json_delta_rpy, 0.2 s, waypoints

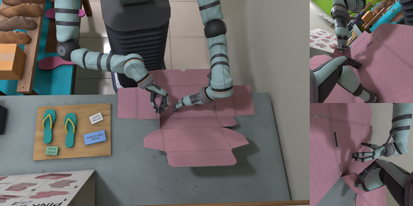R 570 10 64, 77 -14 -62, 18 98 0, 1, tips 12 30 105, 16 43 106, 4 43 106. L 556 134 13, 0 -2 -100, -6 100 -2, 81, tips 13 7 103, 18 -89 104, 4 -90 105. Base. Camera 857 -96 981, -33 10 -94, 19 98 4

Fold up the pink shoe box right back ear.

{"right": {"position": {"x": 0.2, "y": -0.3, "z": 5.2}, "rotation": {"roll": 0.1, "pitch": 0.8, "yaw": 0.0}, "grip": 0.03, "thumb": {"thumb_x": 1.0, "thumb_y": -2.0, "thumb_z": 0.0}, "index": {"index_x": -1.0, "index_y": 3.0, "index_z": 0.0}, "middle": {"middle_x": 0.0, "middle_y": 2.0, "middle_z": 0.0}}, "left": {"position": {"x": 0.1, "y": 0.8, "z": -8.1}, "rotation": {"roll": 1.2, "pitch": 0.6, "yaw": 0.3}, "thumb": {"thumb_x": 0.3, "thumb_y": -0.8, "thumb_z": 0.5}, "index": {"index_x": 0.0, "index_y": -0.6, "index_z": -0.4}, "middle": {"middle_x": -1.0, "middle_y": 2.3, "middle_z": 0.7}}}
